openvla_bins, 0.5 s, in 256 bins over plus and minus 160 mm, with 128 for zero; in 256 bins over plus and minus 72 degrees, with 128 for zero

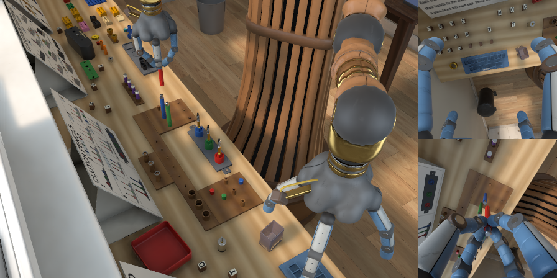R -162 -251 1322, 2 70 71, 99 -11 8, 9, tips 0 -13 178, 14 0 179, 0 16 178, -14 0 179. L 215 164 753, 2 70 72, -89 -31 33, 195, tips 0 110 179, 110 0 179, 0 -110 179, -110 0 179. Camera 1020, -2 -70 -72

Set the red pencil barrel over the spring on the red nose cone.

182 159 70 127 107 107 0 128 128 128 128 128 128 128 128 128 128 128 128 128 129 128 128 128 128 255 128 128 128 128 128 128 128 128 128 128 128 128
